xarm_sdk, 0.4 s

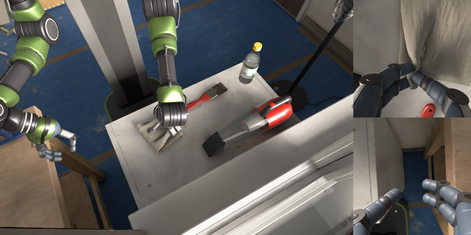R 472 -330 952, 31 1 -95, 3 -100 0, 30, tips 0 -24 146, 12 23 147, -12 23 147. L 519 39 839, 5 12 -99, -97 -22 -8, 0, tips 0 8 145, 12 -7 147, -12 -7 146. Camera 866 -78 1633, -43 18 -89, 46 89 -5
right.set_servo_cartesian([471.5, -329.6, 951.7, -179.9, -17.8, 1.9])
right.set_gripper_position(201)
right.move_thumb(0.0, -24.1, 145.5)
right.move_index(11.5, 23.1, 146.5)
right.move_middle(-11.5, 22.6, 146.6)
left.set_servo_cartesian([519.2, 39.3, 838.8, -175.6, 6.3, -76.6])
left.set_gripper_position(0)
left.move_thumb(0.0, 7.9, 145.5)
left.move_index(11.5, -6.7, 147.2)
left.move_middle(-11.5, -6.8, 146.1)

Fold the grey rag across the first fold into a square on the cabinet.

right.set_servo_cartesian([471.8, -330.0, 951.4, -179.9, -17.8, 1.9])
right.set_gripper_position(199)
right.move_thumb(0.0, -24.0, 145.6)
right.move_index(11.5, 23.1, 147.0)
right.move_middle(-11.5, 23.1, 146.7)
left.set_servo_cartesian([521.0, 42.6, 821.7, -179.1, 0.3, -78.1])
left.move_thumb(0.0, -23.3, 125.1)
left.move_index(11.5, 18.9, 132.8)
left.move_middle(-11.5, 16.6, 133.3)
